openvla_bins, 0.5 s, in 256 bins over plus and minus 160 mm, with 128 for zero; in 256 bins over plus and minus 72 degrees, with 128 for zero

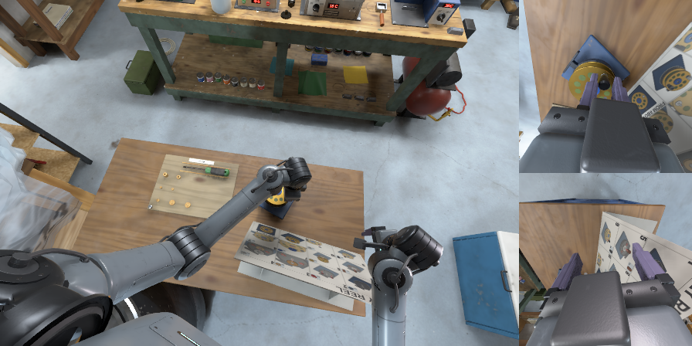R 330 233 675, 0 38 93, 5 93 -38, 94. L 105 78 838, 0 38 92, 1 92 -38, 28. Base. Camera 912, 0 -38 -93

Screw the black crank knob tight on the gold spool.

128 128 128 128 128 128 255 127 128 128 128 91 37 77 128 128 128
